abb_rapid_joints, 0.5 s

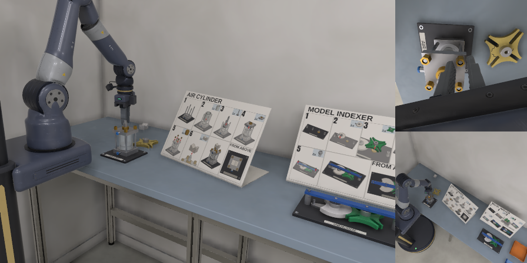R joints 7 26 111 0 43 64, 396 -41 136, 0 0 -100, 94 33 0, 21. Torso joints 581. Base. Camera -620 -979 523, 83 47 -30, 51 -86 5
MoveAbsJ [7.1,25.9,111.3,0.1,42.8,63.6], vmax, fine, tool0;
g_MoveTo 21.3;
Set_torso [581.1];
Set_base [0.0,0.0,0.0];

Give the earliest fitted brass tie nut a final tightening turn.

MoveAbsJ [7.0,27.0,111.7,0.0,41.4,61.3], vmax, fine, tool0;
g_MoveTo 0.3;
Set_base [0.0,0.1,0.0];
